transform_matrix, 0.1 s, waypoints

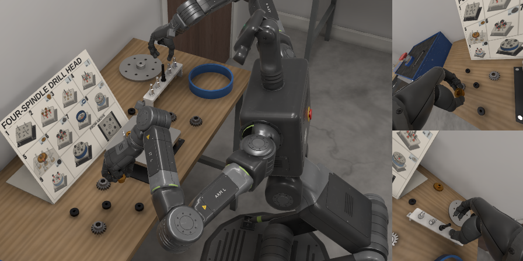R 463 -256 168, 0 0 -100, 97 -23 0, 35, tips 15 21 124, 23 72 125, 6 72 125, -10 40 66, -21 39 59. L 429 308 157, 0 0 -100, -88 -48 0, 19, tips 15 -29 124, 24 -60 126, 5 -64 126, -10 -42 56, -22 -42 51. Camera -45 1357 1391, 17 -71 -68, -97 -23 0
right matrix: 0.226 0.974 0.002 0.463 0.974 -0.226 0.000 -0.256 0.001 0.002 -1.000 0.168; gripper: 0.035; thumb: 0.015 0.021 0.124; index: 0.023 0.072 0.125; middle: 0.006 0.072 0.125; ring: -0.010 0.040 0.066; little: -0.021 0.039 0.059
left matrix: 0.482 -0.876 -0.005 0.429 -0.876 -0.482 0.003 0.308 -0.005 0.003 -1.000 0.157; gripper: 0.019; thumb: 0.015 -0.029 0.124; index: 0.024 -0.060 0.126; middle: 0.005 -0.064 0.126; ring: -0.010 -0.042 0.056; little: -0.022 -0.042 0.051

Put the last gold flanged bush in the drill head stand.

right matrix: 0.226 0.974 0.002 0.463 0.974 -0.226 0.002 -0.256 0.002 0.002 -1.000 0.168; thumb: 0.015 0.022 0.125; middle: 0.007 0.071 0.125
left matrix: 0.507 -0.862 -0.007 0.438 -0.862 -0.507 0.003 0.246 -0.006 0.004 -1.000 0.175; gripper: 0.004; thumb: 0.017 -0.050 0.118; index: 0.022 -0.050 0.122; middle: 0.006 -0.053 0.122; little: -0.021 -0.041 0.051
